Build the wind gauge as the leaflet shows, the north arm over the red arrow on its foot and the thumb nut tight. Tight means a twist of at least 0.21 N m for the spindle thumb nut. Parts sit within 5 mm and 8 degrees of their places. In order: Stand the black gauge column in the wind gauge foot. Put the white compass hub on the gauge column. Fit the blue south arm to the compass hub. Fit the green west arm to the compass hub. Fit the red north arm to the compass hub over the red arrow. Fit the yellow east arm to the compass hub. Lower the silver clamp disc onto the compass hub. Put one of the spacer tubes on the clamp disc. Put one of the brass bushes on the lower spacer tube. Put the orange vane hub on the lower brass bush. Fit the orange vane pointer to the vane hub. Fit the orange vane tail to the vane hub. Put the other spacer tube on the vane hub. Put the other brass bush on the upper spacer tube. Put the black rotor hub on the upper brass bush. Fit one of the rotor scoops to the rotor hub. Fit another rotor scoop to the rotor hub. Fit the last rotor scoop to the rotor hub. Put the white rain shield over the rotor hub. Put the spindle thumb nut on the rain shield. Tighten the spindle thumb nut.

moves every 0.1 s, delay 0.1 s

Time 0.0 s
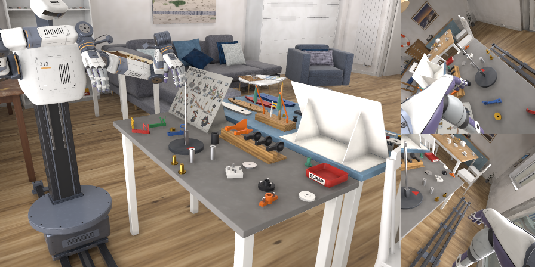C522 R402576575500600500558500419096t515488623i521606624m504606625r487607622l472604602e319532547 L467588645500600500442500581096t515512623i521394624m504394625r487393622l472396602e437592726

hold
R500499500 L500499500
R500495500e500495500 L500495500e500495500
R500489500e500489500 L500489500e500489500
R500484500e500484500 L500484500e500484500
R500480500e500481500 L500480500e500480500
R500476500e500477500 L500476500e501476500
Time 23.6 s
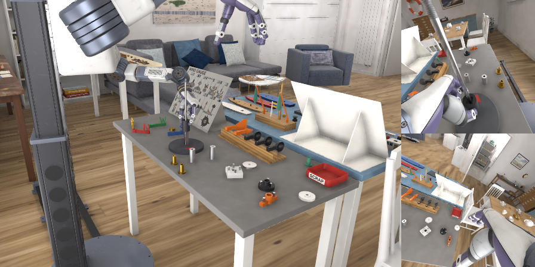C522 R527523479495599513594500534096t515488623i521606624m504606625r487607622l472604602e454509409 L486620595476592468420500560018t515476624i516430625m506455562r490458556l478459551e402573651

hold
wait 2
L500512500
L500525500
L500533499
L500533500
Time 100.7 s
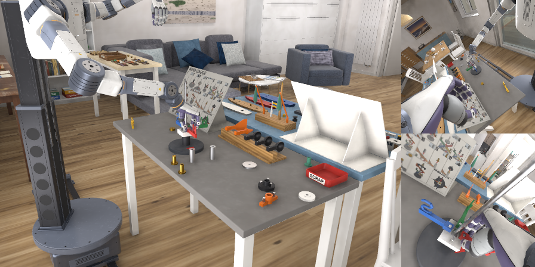C522 R489626588499599510588496547011t515532624i521558626m504557625r487554622l472553609e409556519 L439523729487599494458500591028t515475624i521431625m504431625r487431622l472429609e364507765

Rt501500500i501500500m501500500r500499500
Rt500498500i500502500m500502500r500502500l500502500
Rt500496500i500504500m500504500r500504500l500505500
Rt499492499i500512499m500510499r500512500l499513500
Rt500493500i500510499m500510500r501509499l500514500
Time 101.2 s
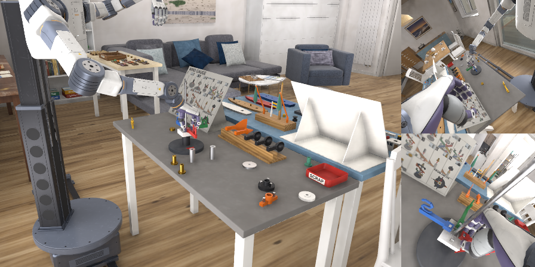C522 R489626588499599510588496547017t515528624i521561626m504560625r487557622l472557609e409556519 L439523729487599494458500591028t515475624i521431625m504431625r487431622l472429609e364507765

Rt500498500i500506499m500507500r500509500
Rr500505500l501506500
R501495500t500502500i500499500
R501487499
R502479497
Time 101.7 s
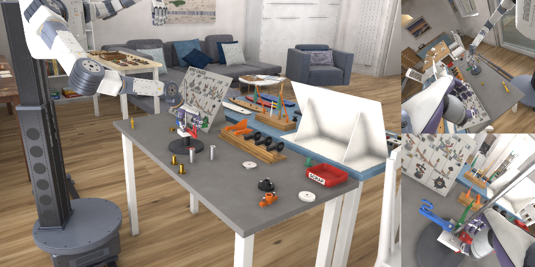C522 R490624588499599510588496547029t515525624i521569625m504569625r487568622l472571609e409556519 L439523729487599494458500591028t515475624i521431625m504431625r487431622l472429609e364507765

R504476493
R506477492
R505483492
R503489495
R501495497
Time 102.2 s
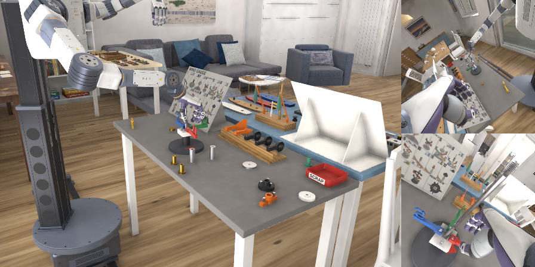C522 R492614585499599510588496547029t515525624i521568625m504569625r487569622l472571609e410551515 L439523729487599494458500591028t515475624i521431625m504431625r487431622l472429609e364507765

hold
R500500500
hold
R501499498t500498500i500503500m500502500r500503500l500503500
R506493490
R513485480t500498500m500502500
